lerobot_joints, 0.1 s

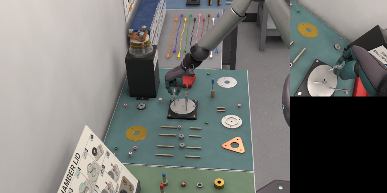R joints 16 40 9 103 52 1 -63, 608 -50 102, 0 0 -100, 100 1 0, 0, tips 15 36 124, 16 58 125, 7 45 63, -10 43 56, -22 42 51. Torso joints 755. Base. Camera 308 1378 1180, 23 -77 -60, -97 -23 -8
{"j1.pos": 16.0, "j2.pos": 40.4, "j3.pos": 9.3, "j4.pos": 102.7, "j5.pos": 51.8, "j6.pos": 1.0, "j7.pos": -62.7, "grip.pos": 0, "thumb_x.pos": 15.0, "thumb_y.pos": 35.9, "thumb_z.pos": 124.5, "index_x.pos": 15.9, "index_y.pos": 57.5, "index_z.pos": 125.3, "middle_x.pos": 6.5, "middle_y.pos": 45.0, "middle_z.pos": 63.1, "ring_x.pos": -10.3, "ring_y.pos": 42.6, "ring_z.pos": 55.6, "little_x.pos": -21.8, "little_y.pos": 41.5, "little_z.pos": 51.1, "t1.pos": 755.0, "forward.pos": 0.0, "left.pos": 0.0, "turn_left.pos": 0.0}

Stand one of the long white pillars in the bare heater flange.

{"j1.pos": 17.6, "j2.pos": 41.5, "j3.pos": 11.3, "j4.pos": 102.6, "j5.pos": 51.2, "j6.pos": -0.3, "j7.pos": -63.2, "grip.pos": 0, "thumb_x.pos": 16.9, "thumb_y.pos": 49.8, "thumb_z.pos": 120.1, "index_x.pos": 18.1, "index_y.pos": 43.7, "index_z.pos": 120.2, "middle_x.pos": 6.5, "middle_y.pos": 44.9, "middle_z.pos": 63.0, "ring_x.pos": -10.4, "ring_y.pos": 42.9, "ring_z.pos": 55.2, "little_x.pos": -21.3, "little_y.pos": 41.1, "little_z.pos": 51.5, "t1.pos": 755.0, "forward.pos": -0.1, "left.pos": 0.0, "turn_left.pos": 0.0}
